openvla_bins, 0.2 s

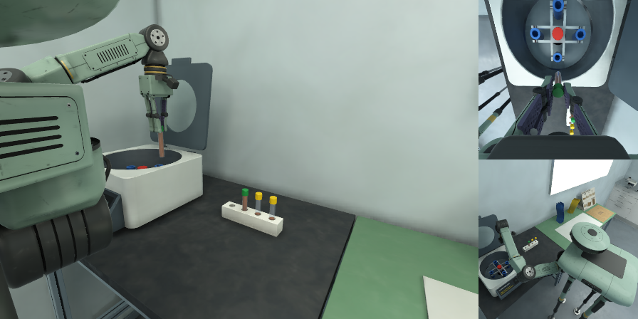R -249 -105 738, -2 96 27, 54 -22 81, 18. Base. Camera 385, 2 -96 -27

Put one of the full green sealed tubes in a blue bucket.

105 124 141 128 128 128 0 128 128 128
